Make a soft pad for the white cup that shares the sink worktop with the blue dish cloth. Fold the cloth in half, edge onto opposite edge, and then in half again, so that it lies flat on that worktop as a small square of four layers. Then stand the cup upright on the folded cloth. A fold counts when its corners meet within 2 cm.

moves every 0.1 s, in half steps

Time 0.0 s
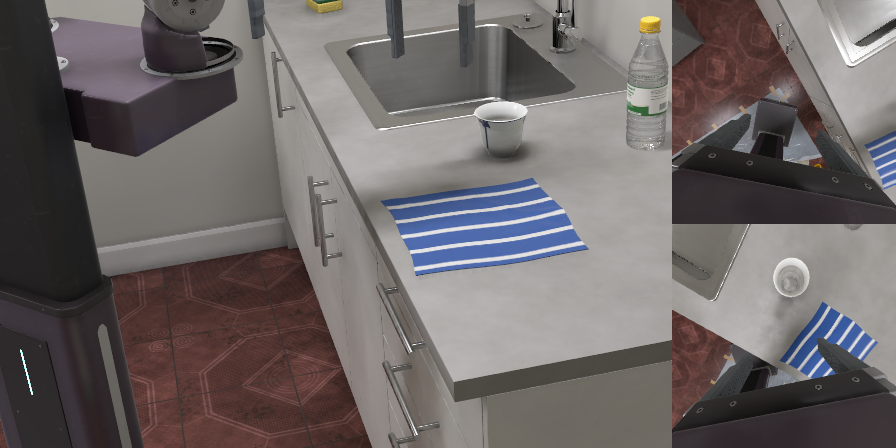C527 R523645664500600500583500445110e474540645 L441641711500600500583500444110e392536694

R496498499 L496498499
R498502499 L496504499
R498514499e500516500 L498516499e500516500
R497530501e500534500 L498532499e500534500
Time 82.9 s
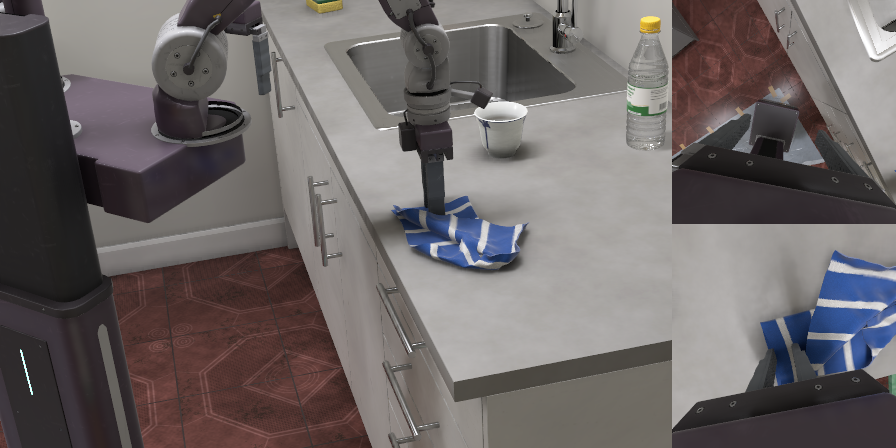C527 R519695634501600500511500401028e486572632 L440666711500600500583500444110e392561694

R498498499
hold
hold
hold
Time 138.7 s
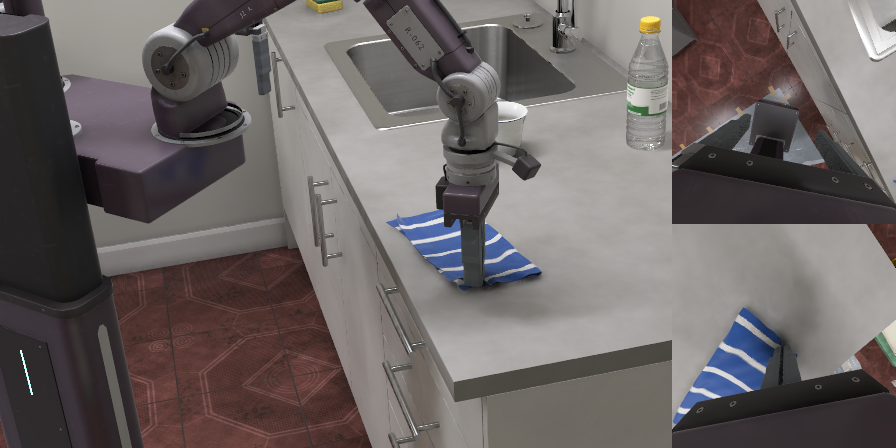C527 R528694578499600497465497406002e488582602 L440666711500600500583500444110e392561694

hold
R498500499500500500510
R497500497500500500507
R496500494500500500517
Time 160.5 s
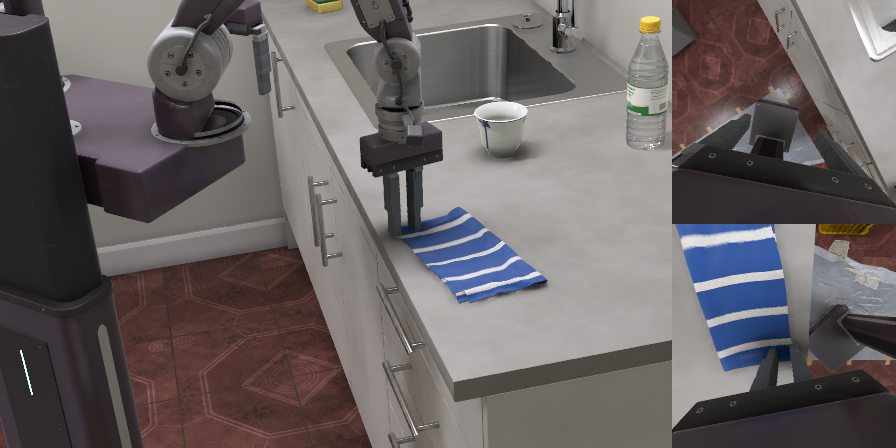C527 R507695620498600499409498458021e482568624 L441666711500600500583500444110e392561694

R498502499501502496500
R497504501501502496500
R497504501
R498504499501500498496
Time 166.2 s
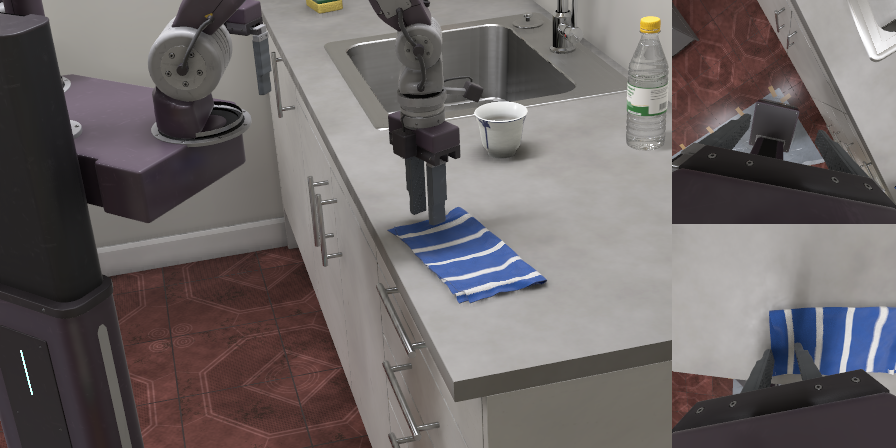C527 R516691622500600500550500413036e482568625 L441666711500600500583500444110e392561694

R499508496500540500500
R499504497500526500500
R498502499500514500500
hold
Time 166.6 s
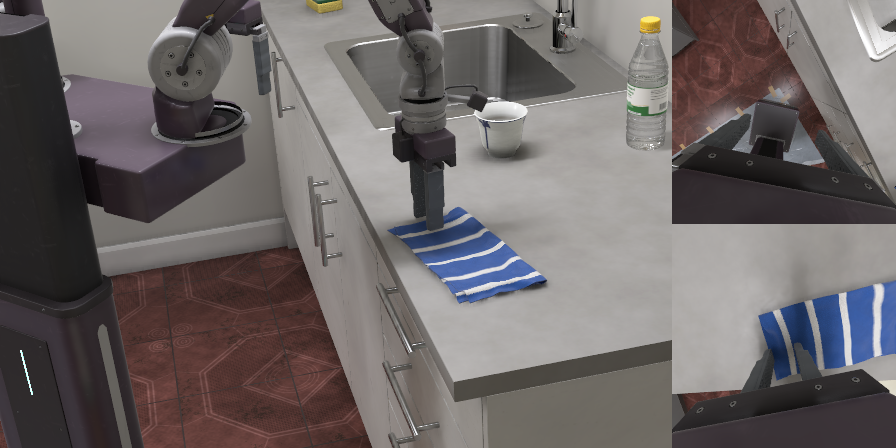C527 R516692621499600500534500406036e483570624 L441666711500600500583500444110e392561694

hold
R497498501501500498495
R497500503
R496502505499498497494
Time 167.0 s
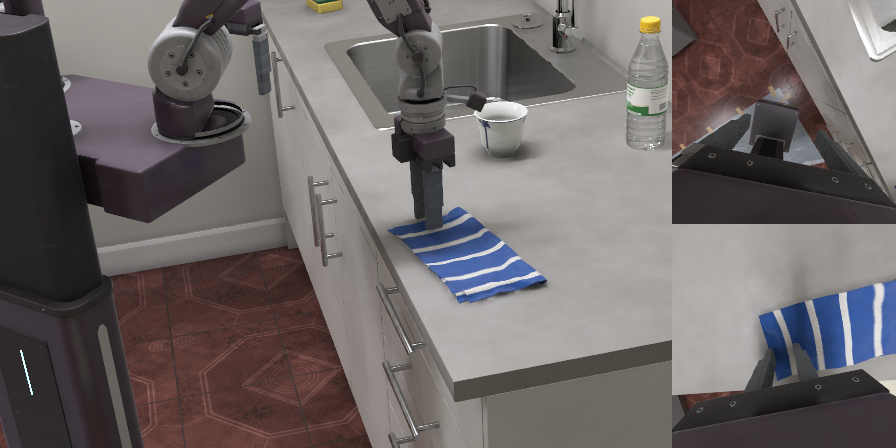C527 R516693621500600500534500406030e483570624 L441666711500600500583500444110e392561694

R496506505
R499508504
R499508504
R497508501
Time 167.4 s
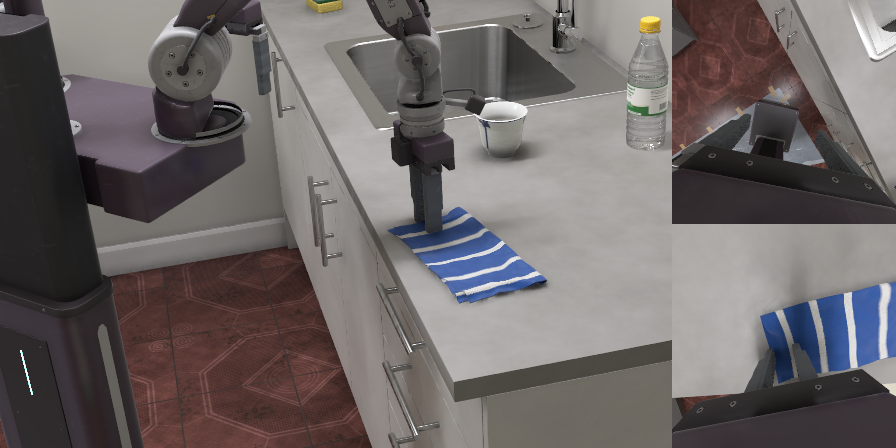C527 R516694622501600500535499406030e484570625 L441666711500600500583500444110e392561694

R498508499
R498508499
R498498499
hold
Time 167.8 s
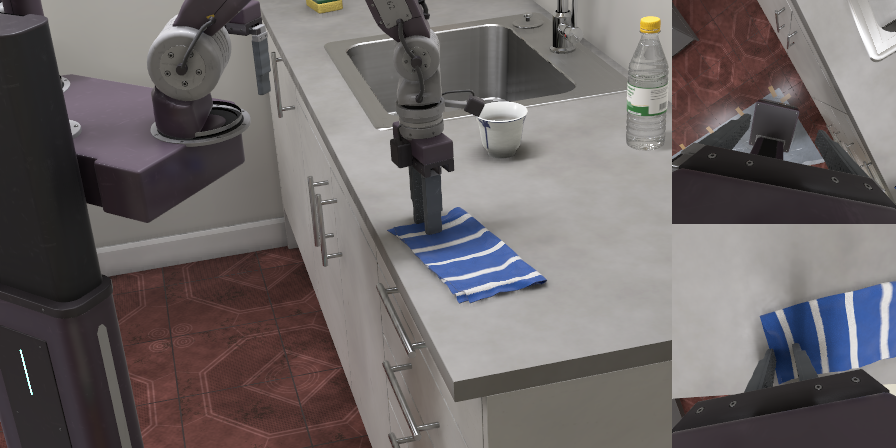C527 R516695622501600500535499406030e485571625 L440666711500600500583500444110e392561694

hold
hold
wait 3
R497500501
R497502501500500500492
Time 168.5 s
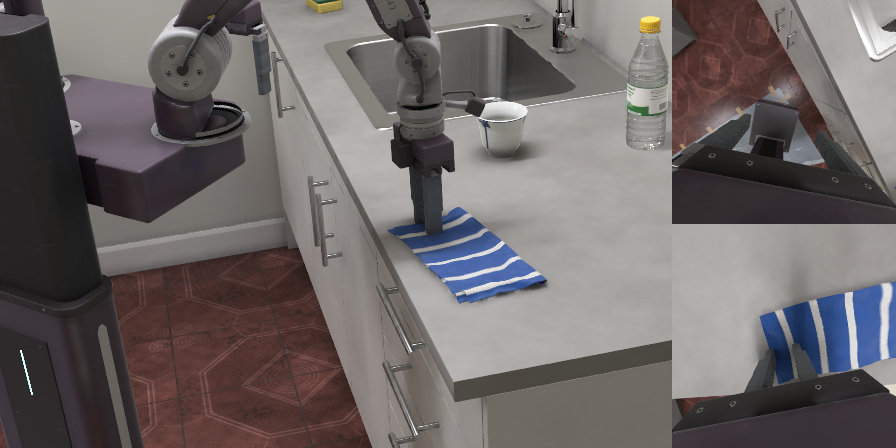C527 R516695622501600500535499406030e485571625 L441666711500600500583500444110e392561694

R497504501
R497504501500500500492
hold
R497504501500500500494
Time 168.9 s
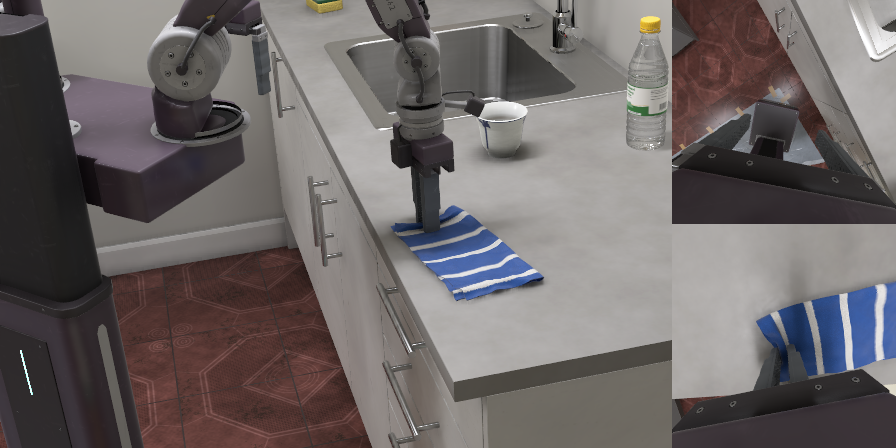C527 R516695622501600499535499406014e485571625 L440666711500600500583500444110e392561694

hold
R498504499502500501497
hold
hold
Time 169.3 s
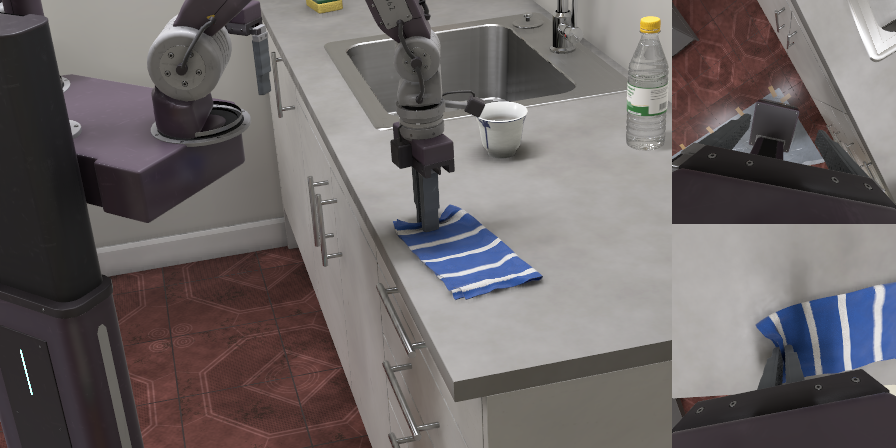C527 R516695622501600500535500406007e485571625 L440666711500600500583500444110e392561694

hold
R501490498500500500497
R502478494
R504456487500502500500
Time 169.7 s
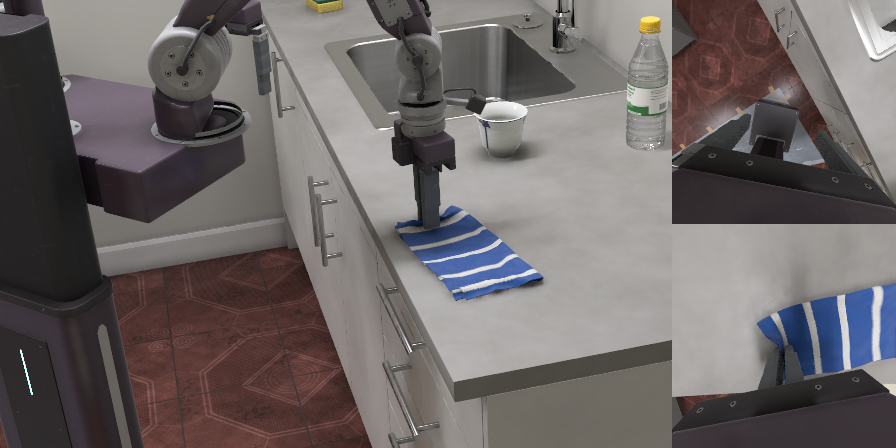C527 R516693621500600500535500406007e484570625 L441666711500600500583500444110e392561694

R506436477
R510426463505502504500
R516430452509500505500
R524442440513502504497
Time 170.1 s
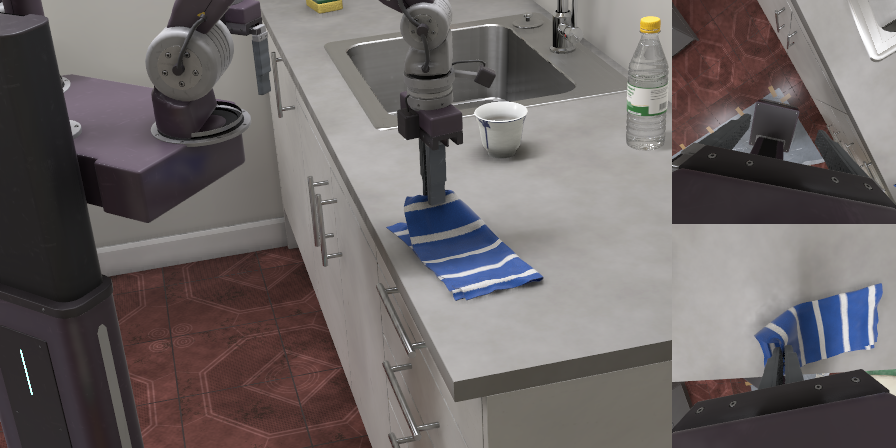C527 R519679614499600503534504406006e477565621 L440666711500600500583500444110e392561694

R526456433515504505500
R529476425516506508500
R529492423518506508500
R529512423519504506500
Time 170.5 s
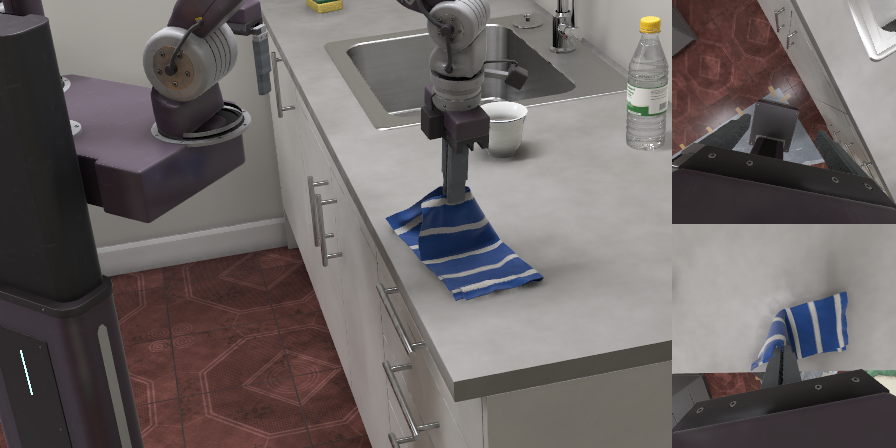C527 R525674600495599516530517406003e480570610 L441666711500600500583500444110e392561694

R528526427519502506497
R523540436519500506500
R520546446520500504500
R515548461516500503500
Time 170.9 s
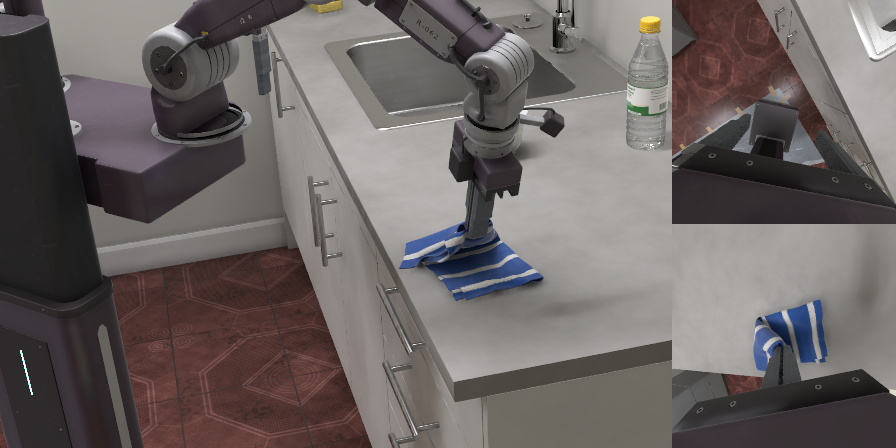C527 R531681586490595530529532410002e489588596 L441666711500600500583500444110e392561694

R511544472514500502500
R506534483510502503500
R501526490508502502500
R499514496
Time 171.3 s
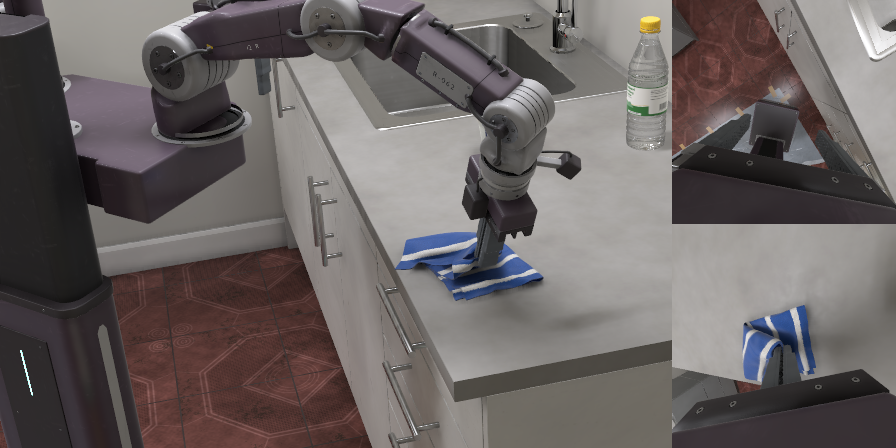C527 R533689581488592538527540412002e492603590 L441666711500600500583500444110e392561694

hold
R499498502
hold
hold
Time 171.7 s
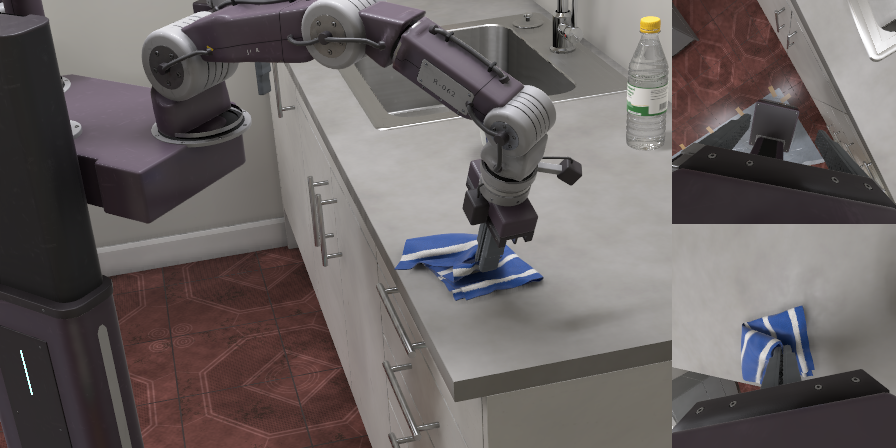C527 R533689581488591539527540413002e492604589 L440666711500600500583500444110e392561694

R495504496
R493510489500500500510
R494508487500500500507
R496504492500500500516
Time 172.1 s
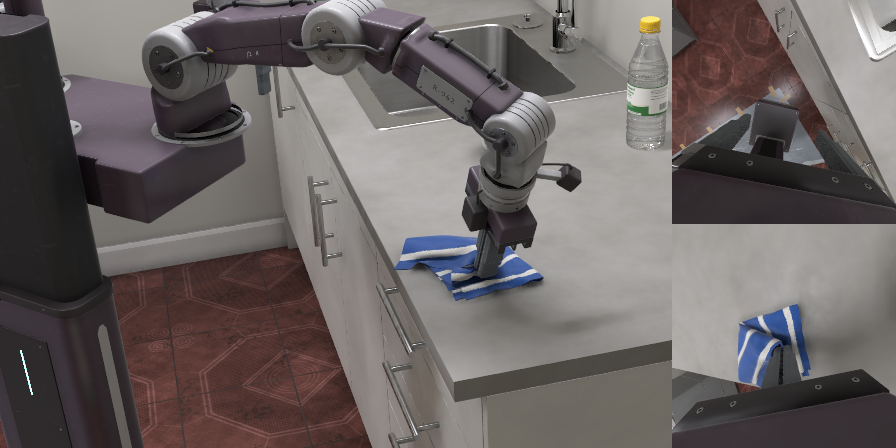C527 R532691579488591539527541413005e492606588 L441666711500600500583500444110e392561694

R497496495
R499486496499500497500
R499474491496500494500
R499464489490500492500
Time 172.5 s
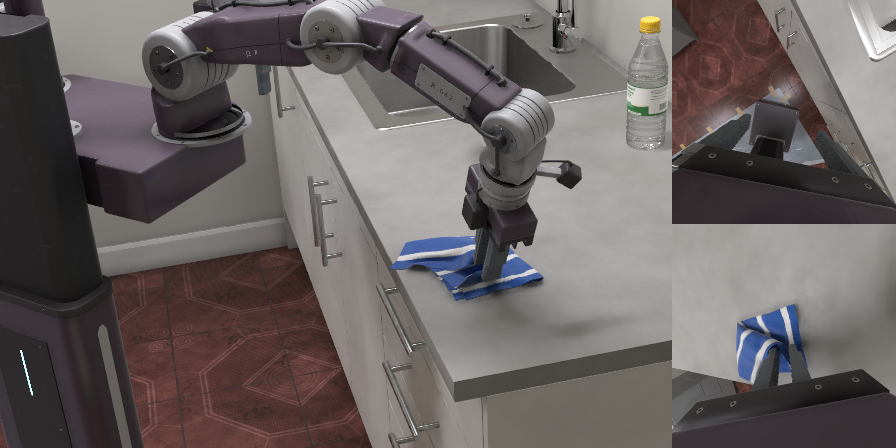C527 R532689577489592537528539412018e491604588 L441666711500600500583500444110e392561694

R495466490480500491500
R490472497469498492500
R487476502463498490500
R487476502463500490500
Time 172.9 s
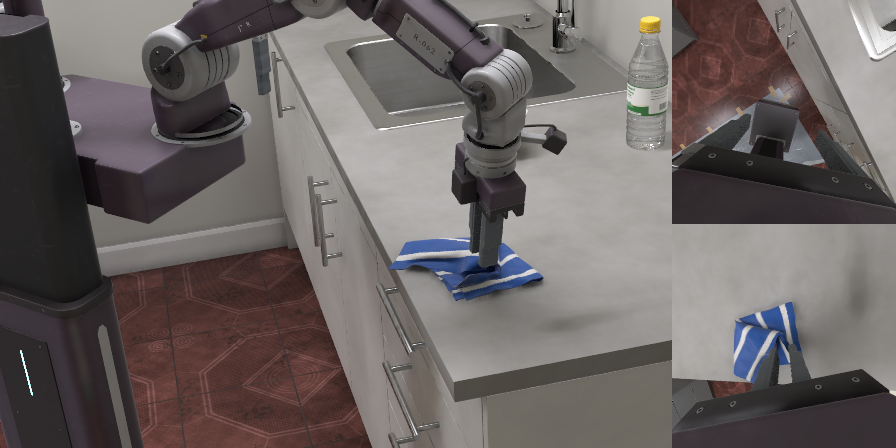C527 R531683576496598519530519407018e487586595 L440666711500600500583500444110e392561694

R487478502467500491500
R489482501475500494500
R494490500486500498500
hold
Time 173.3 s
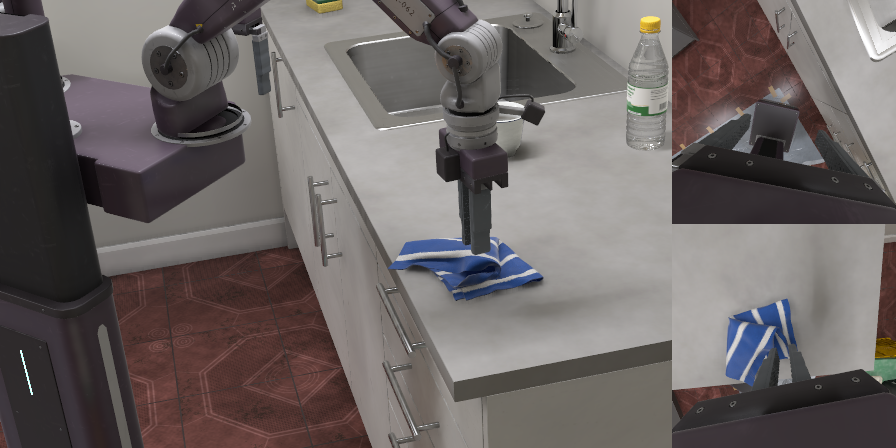C527 R529680576501600501530500405018e483576602 L440666711500600500583500444110e392561694

hold
hold
hold
R497498503
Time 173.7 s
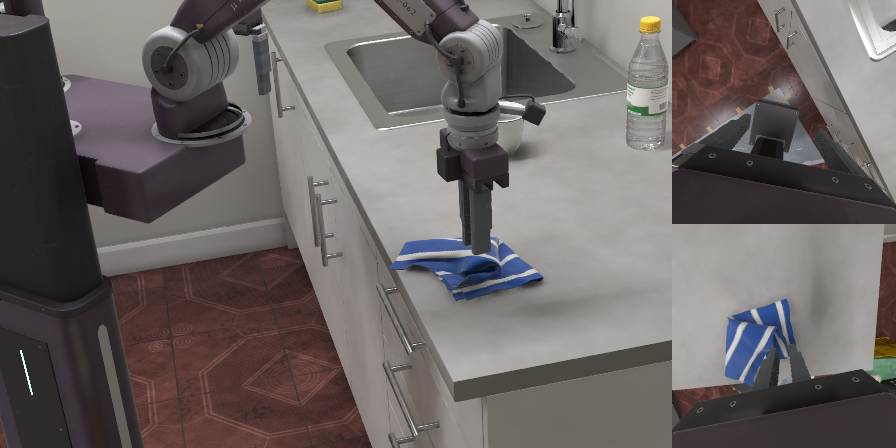C527 R529680576500600500530500405018e483576602 L441666711500600500583500444110e392561694

R495498503
hold
hold
hold
R492508504498500499492
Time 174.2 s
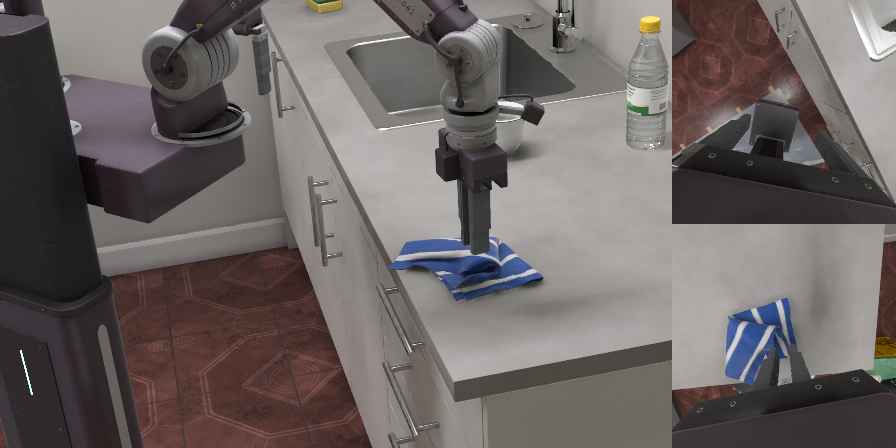C527 R529680576500600500530500405018e482576602 L441666711500600500583500444110e392561694

R485520506496500499481
R479532508
R479538508496500499500
R486542504
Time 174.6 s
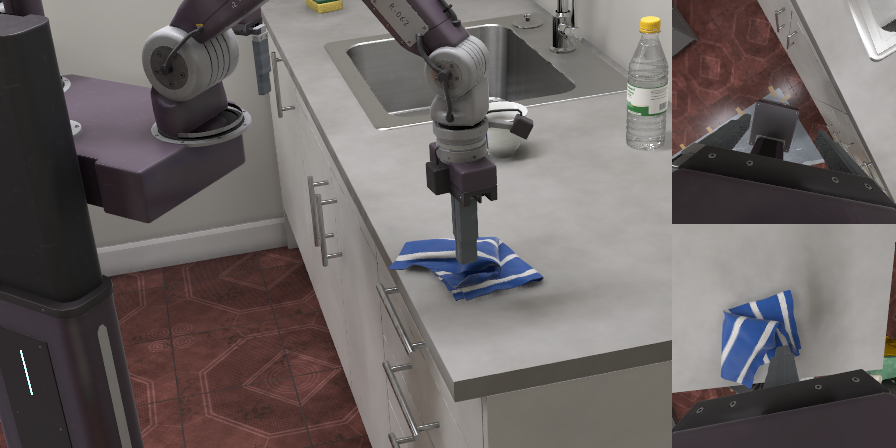C527 R525686577501600498530498405000e483576602 L440666711500600500583500444110e392561694

R494540500
R498530499
R498520499
R497508501500500500500
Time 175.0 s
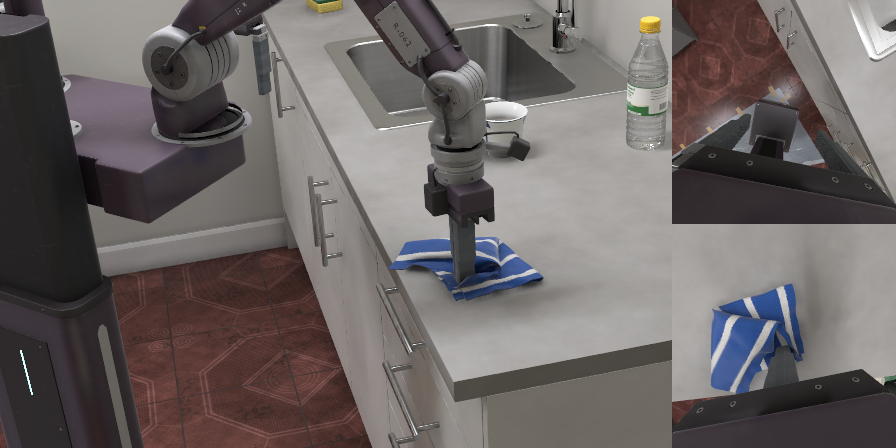C527 R525693577501600498530498405000e485580601 L441666711500600500583500444110e392561694

hold
R499498502
hold
hold
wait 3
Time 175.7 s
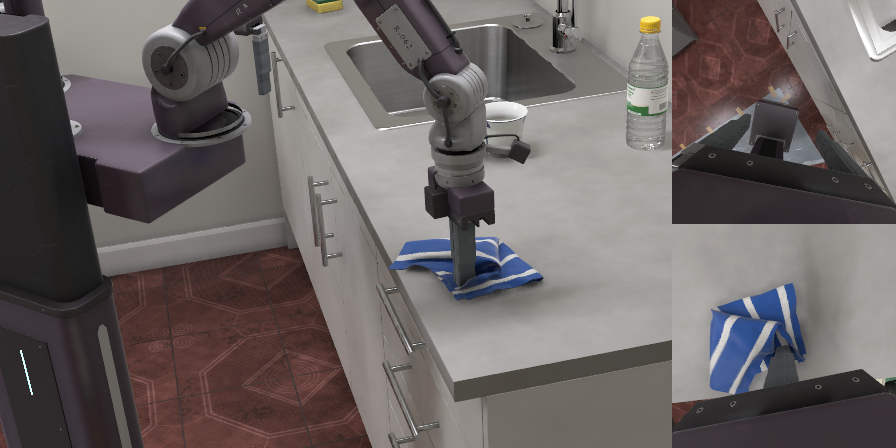C527 R525694577501600498530498405000e485580601 L441666711500600500583500444110e392561694

R497500501
hold
R498502499500500500510
R499500497
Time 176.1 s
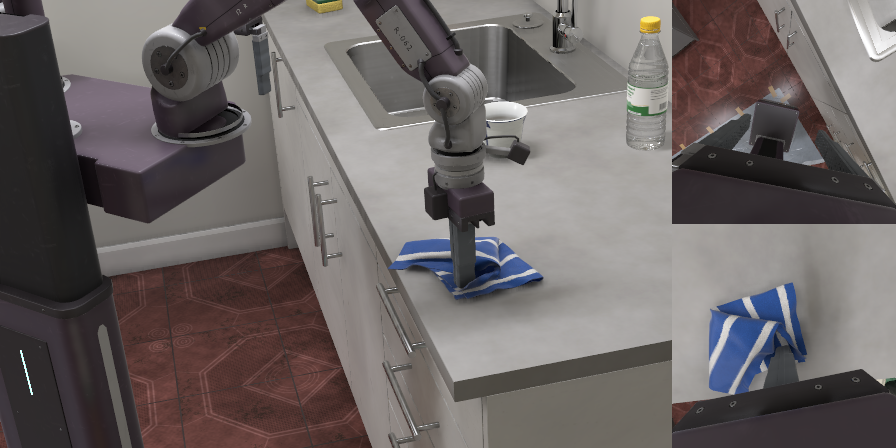C527 R525694577501600498530498405000e486580601 L440666711500600500583500444110e392561694

R499500496500500500519
R500498494
R501498492500500500509
R504498489
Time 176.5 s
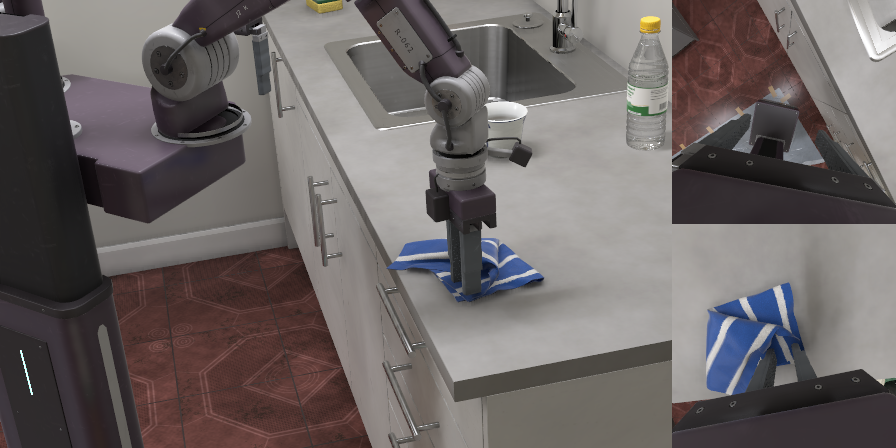C527 R525694575500600498530498405028e486581600 L440666711500600500583500444110e392561694

R504500487
hold
hold
hold
R498498499498500499507
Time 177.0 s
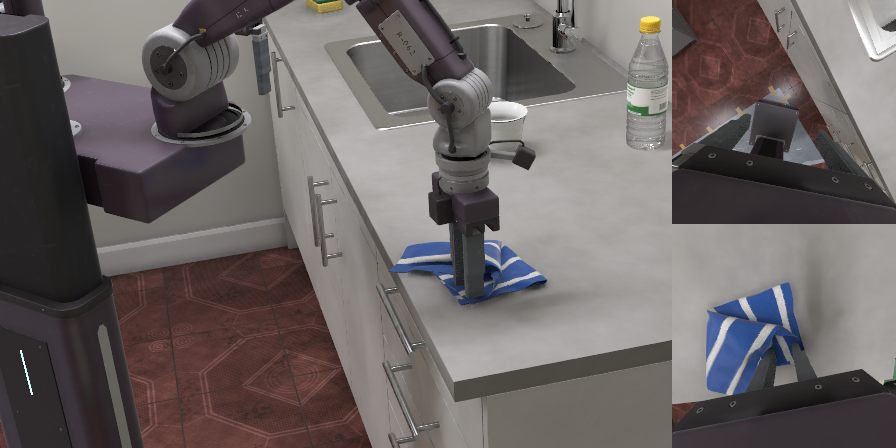C527 R526694574500600498530498405028e486582599 L440666711500600500583500444110e392561694

R499500496500500500500
R502502494502500501513
R500504494
R500504494502500501500
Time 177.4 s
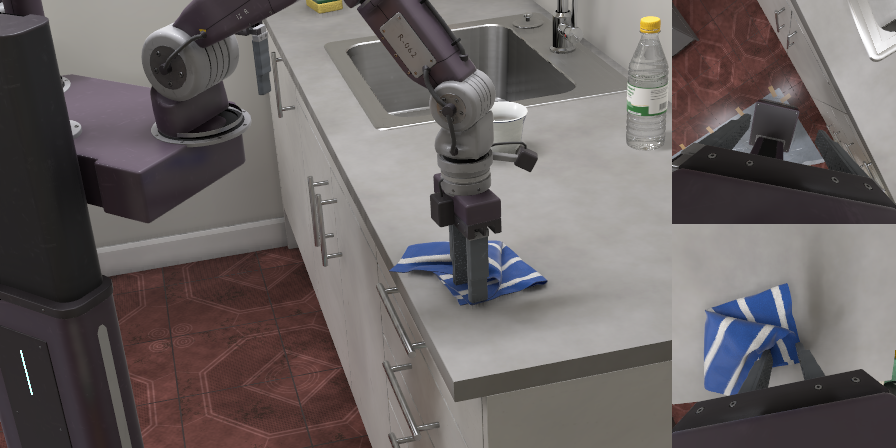C527 R526695573500600499530499405041e486583598 L440666711500600500583500444110e392561694

hold
R498502499500500500495
R499502502
R499502504500500500490
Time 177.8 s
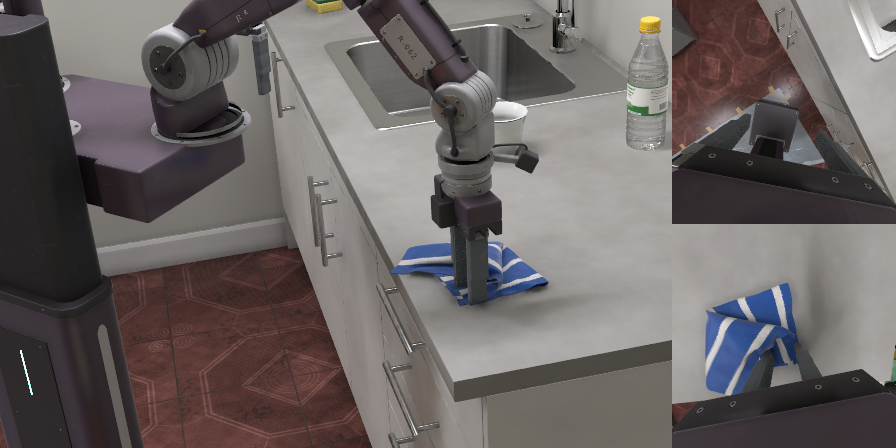C527 R526695572500600499530499405036e486583598 L440666711500600500583500444110e392561694

R496502507
R495502509
hold
R497504503500500500506
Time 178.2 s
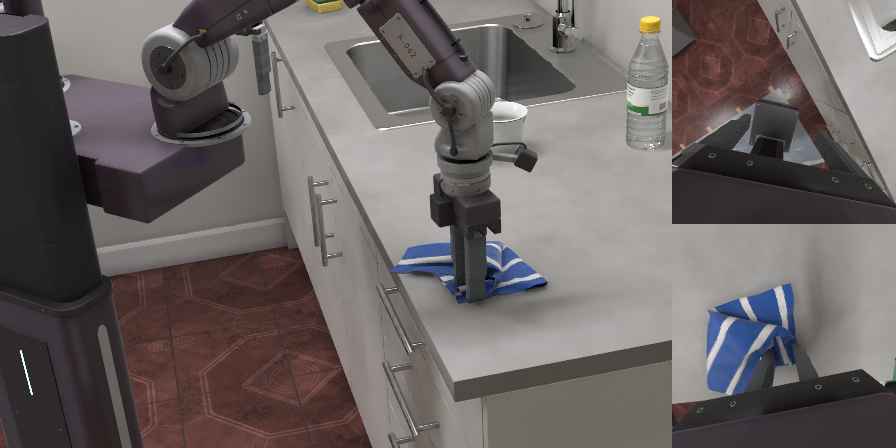C527 R526695573500600499530499405031e486583598 L440666711500600500583500444110e392561694

R498504499
R499502496498500499514
R500502494
R502504492498500499508
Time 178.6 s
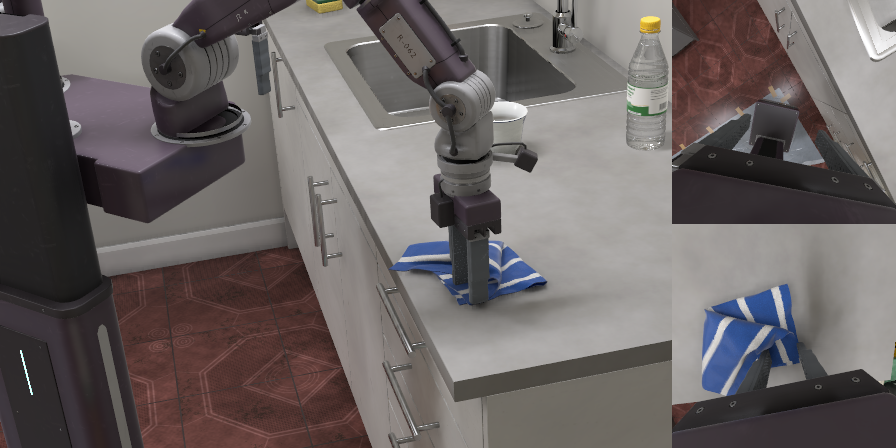C527 R526695573500600499530499405045e486583598 L440666711500600500583500444110e392561694

R502504492
R501502492
hold
hold
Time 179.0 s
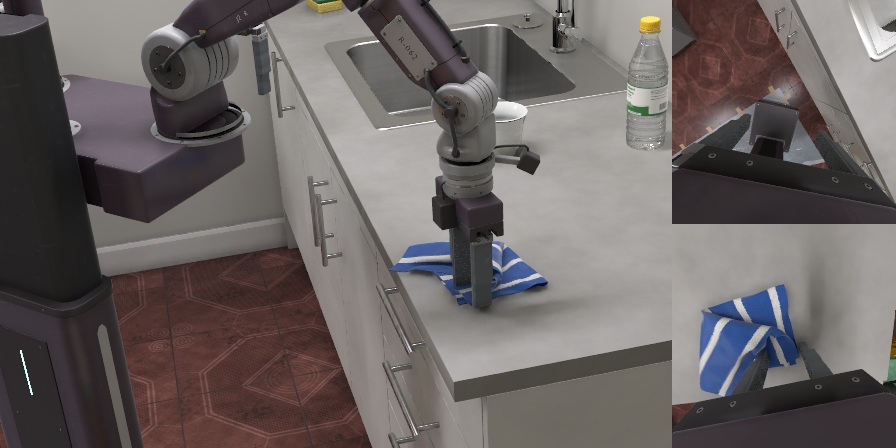C527 R527695571500600499530499405053e486584597 L440666711500600500583500444110e392561694

hold
R500490500500500500500
R497478501500500500496
R492462506501500498500
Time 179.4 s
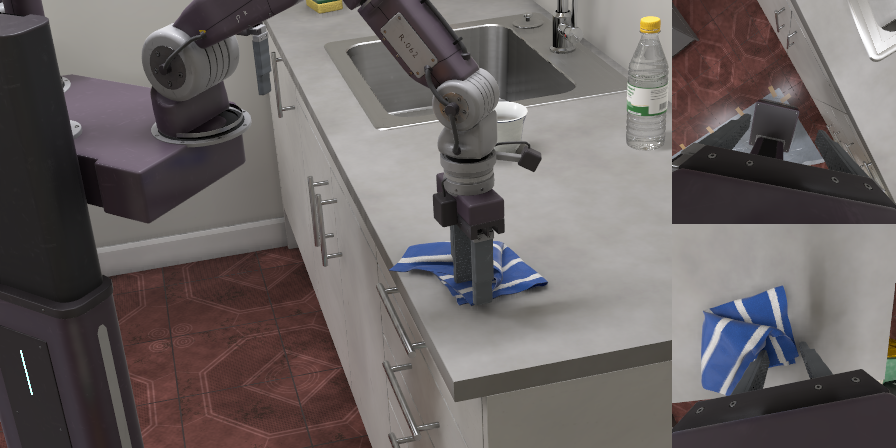C527 R527693571500600499530499405053e486583598 L441666711500600500583500444110e392561694

R483450513501500498482
R468450527
R456460538500498500495
R460472533
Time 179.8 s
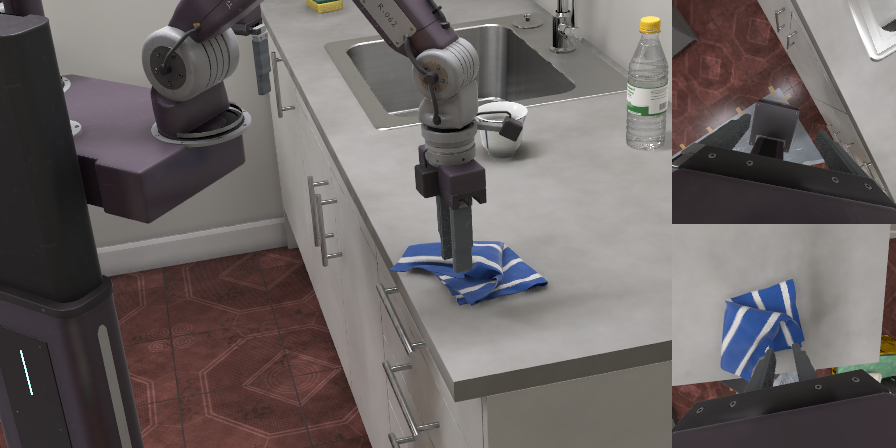C527 R522684575501600499530499405030e479573602 L440666711500600500583500444110e392561694

R474482523501500503500
R487492513
R494498504
hold
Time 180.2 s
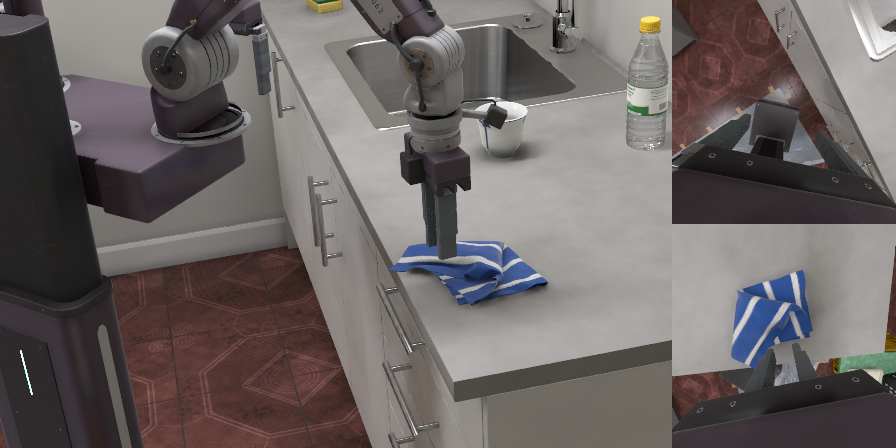C527 R518681579500600499530499405030e477570604 L441666711500600500583500444110e392561694

hold
hold
R494500506500492500500
R489500513500482500500
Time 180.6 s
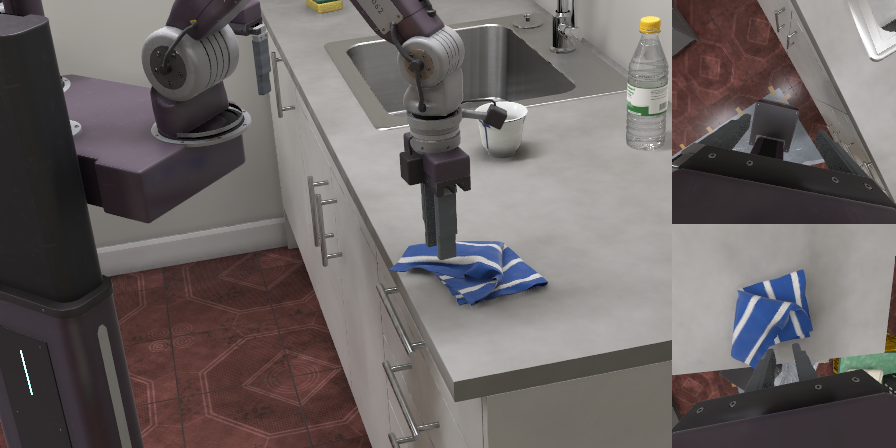C527 R517682579500600500532500405030e477570604 L440666711500600500583500444110e392561694

R484502524500466500500
R479504533500456500500
R475504536500450500500
R473504537500450500500
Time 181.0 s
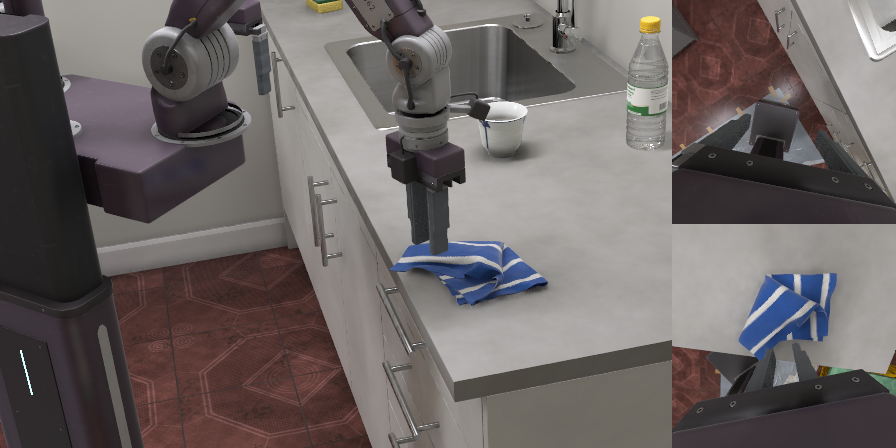C527 R514683585500600499558499419030e475568607 L440666711500600500583500444110e392561694

R474506536500450500500
R475510536502452501500
R478518535502464501500
R482524530500480500500
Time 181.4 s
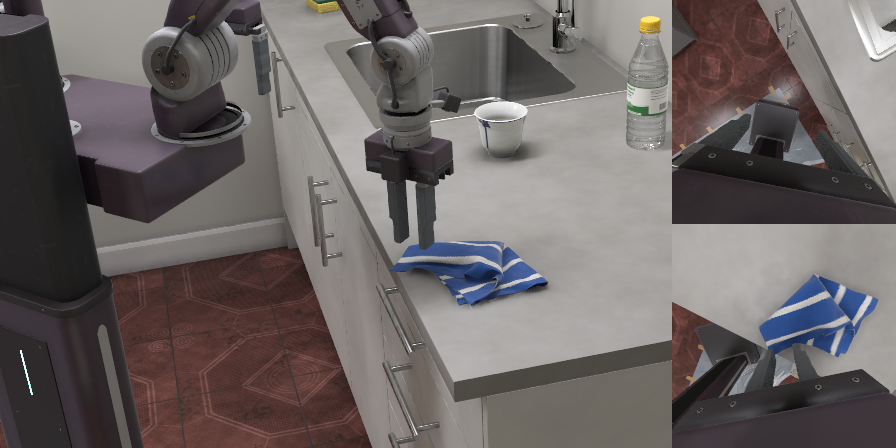C527 R509685592500600500581500442030e474566610 L440666711500600500583500444110e392561694

R486524523500492500500
R490520518
R493512508
hold
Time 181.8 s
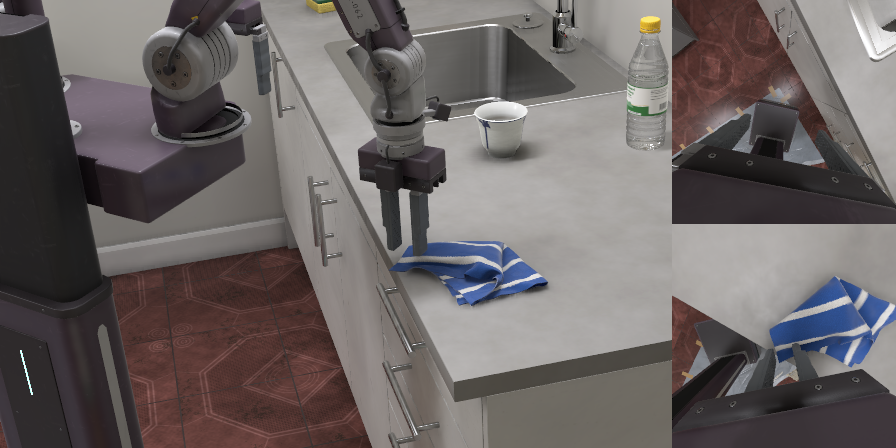C527 R507690596500600500583500445030e476567610 L441666711500600500583500444110e392561694

hold
hold
R499498502
R499498502500502500500
R498498499500510500500
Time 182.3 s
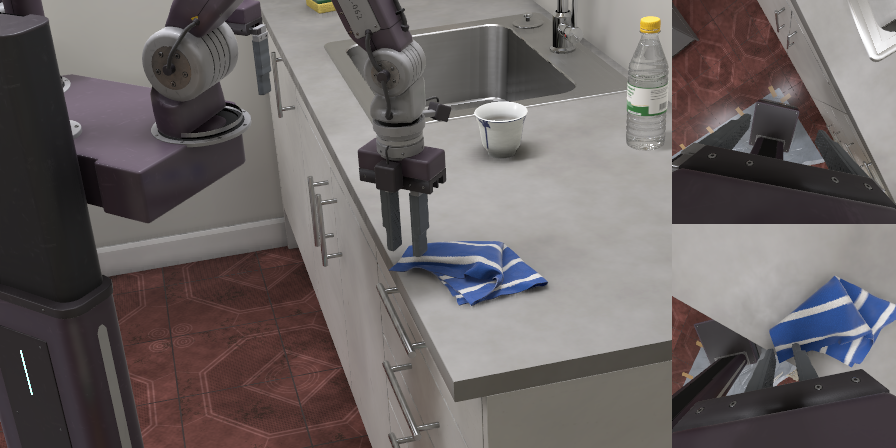C527 R507690596500600500583500444030e476567610 L440666711500600500583500444110e392561694

R498498499500522500500
R496496499500540500500
R495494496500554500497
R495494496500562500500
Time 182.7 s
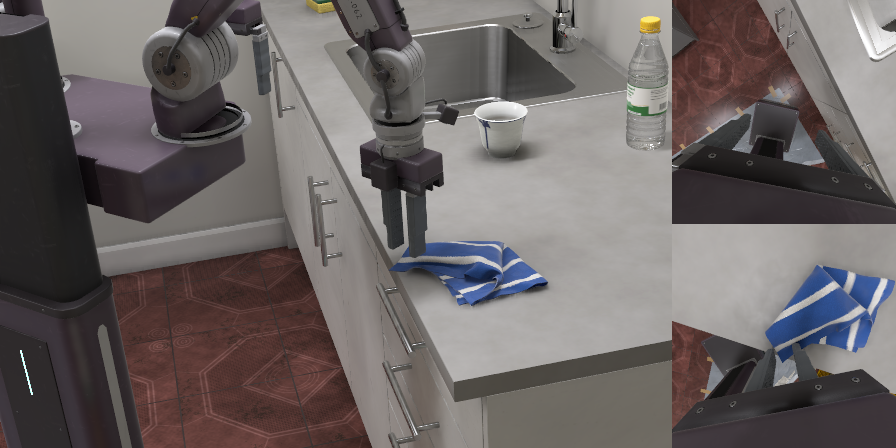C527 R506689595500600500566500425030e476567610 L441666711500600500583500444110e392561694

R495496496500566500500
R497498497500566500500
R497500497500564500500
R496502499500564500500
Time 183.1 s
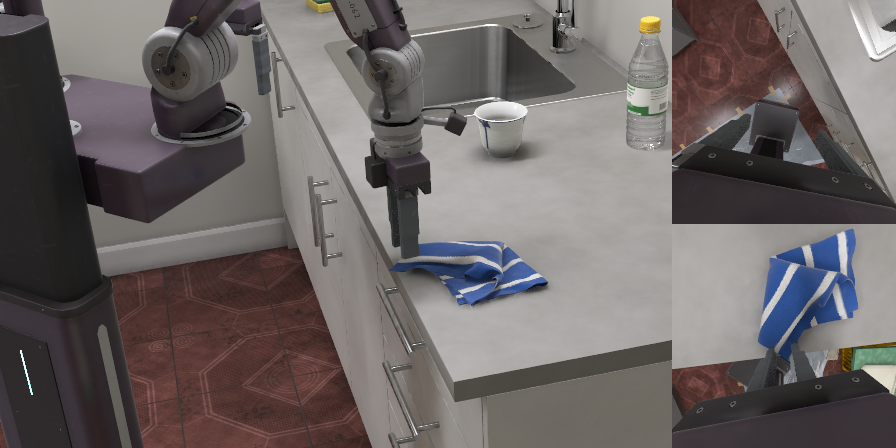C527 R506689594500600500524500403027e475567609 L440666711500600500583500444110e392561694

R497502501500564500500
R497504501500564500500
R499504502500562500500
R499502502501548498497
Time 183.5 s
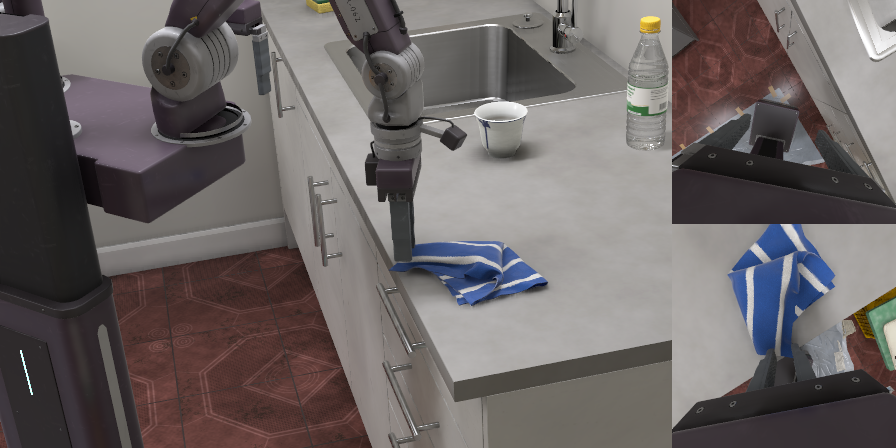C527 R506690594500600500477500403027e476567609 L440666711500600500583500444110e392561694

R499500502501532498500
R498500499500516500500
hold
R497498501
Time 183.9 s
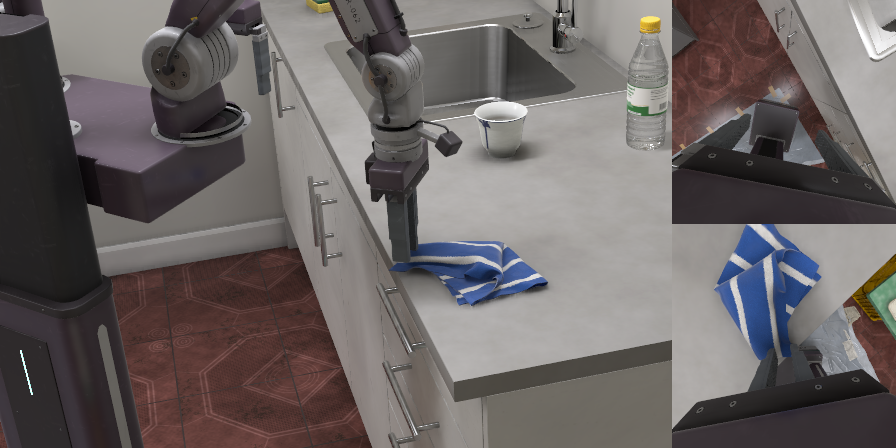C527 R506690594500600500463500407024e476568609 L441666711500600500583500444110e392561694

hold
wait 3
R498502499
R500506500
R500510500
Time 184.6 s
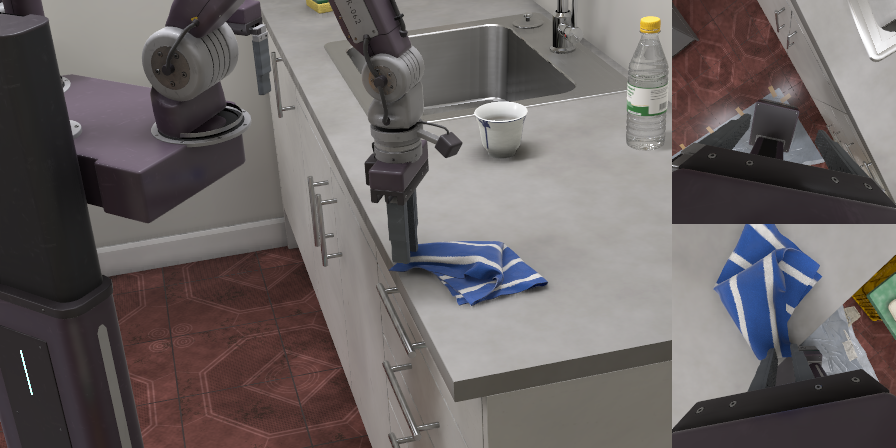C527 R506691594500600500463500407024e477568609 L440666711500600500583500444110e392561694

R499510502
R499510502
R500510500
R500510500
